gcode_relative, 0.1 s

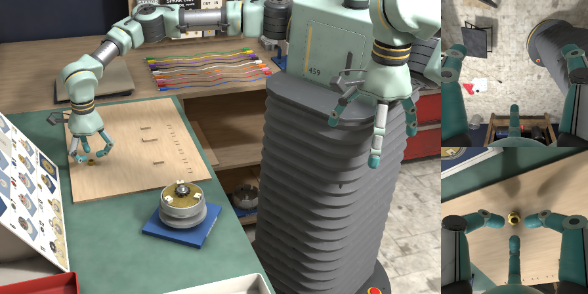R 553 -457 815, 0 0 -100, -97 -22 0, 33, tips 0 -24 132, 21 12 132, -21 12 132. L 401 272 1133, 0 0 -100, 0 -100 0, 142, tips 0 82 147, 71 -41 147, -71 -41 147. Base. Camera 1159 589 1601, -62 -57 -54, -68 73 2

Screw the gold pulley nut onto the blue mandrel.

T1 G91 G1 X0.0 Y0.1 Z-5.5 A0.3 B-0.4 C0.4 S32.8
